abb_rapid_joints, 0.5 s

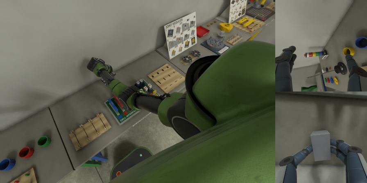R joints -6 39 55 -38 -91 -94, 696 -218 42, 0 3 -100, -15 99 3, 37, tips 0 -26 144, 12 27 146, -12 27 146. L joints 37 6 131 0 -109 0, 498 532 265, 75 55 -37, -29 -22 -93, 126, tips 0 75 145, 12 -74 147, -12 -74 147. Torso joints 655. Base. Head -37 57. Camera 90 -41 807, 43 -33 -84, -60 -80 0
T_ROB_R: MoveAbsJ [-6.2,38.5,54.8,-38.4,-91.0,-93.8], vmax, fine, tool0;
T_ROB_R: g_MoveTo 36.7;
T_ROB_R: Set_thumb [0.0,-26.3,143.8];
T_ROB_R: Set_index [11.5,27.4,145.9];
T_ROB_R: Set_middle [-11.5,27.4,145.8];
T_ROB_L: MoveAbsJ [37.0,6.0,131.4,0.4,-108.9,0.0], vmax, fine, tool0;
T_ROB_L: g_MoveTo 126.1;
T_ROB_L: Set_thumb [0.0,75.2,145.4];
T_ROB_L: Set_index [11.5,-74.1,146.5];
T_ROB_L: Set_middle [-11.5,-74.1,146.5];
Set_torso [654.5];
Set_base [0.0,0.0,0.0];
Set_head [-37.1,57.3];

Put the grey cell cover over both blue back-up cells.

T_ROB_R: MoveAbsJ [-2.2,35.2,68.1,-38.7,-108.4,-87.4], vmax, fine, tool0;
T_ROB_R: g_MoveTo 21.9;
T_ROB_R: Set_thumb [0.0,0.7,133.8];
T_ROB_R: Set_index [11.5,4.4,138.9];
T_ROB_R: Set_middle [-11.5,4.4,138.8];
T_ROB_L: MoveAbsJ [37.0,6.0,131.5,0.4,-109.0,0.0], vmax, fine, tool0;
Set_head [-37.0,57.3];
